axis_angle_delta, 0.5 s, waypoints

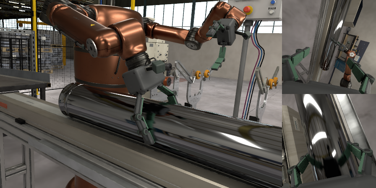R 737 -503 904, 37 23 -90, -5 -96 -27, 127. L 708 -158 1108, -1 -82 -58, 0 -58 82, 138. Camera 1047 -1034 1115, -59 78 -19, 79 61 6

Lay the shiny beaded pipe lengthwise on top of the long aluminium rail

right position: -0.2 0.0 0.0; rotation: 0.00 0.72 -0.69 0.7; gripper: 13.8
left position: 0.0 0.0 0.1
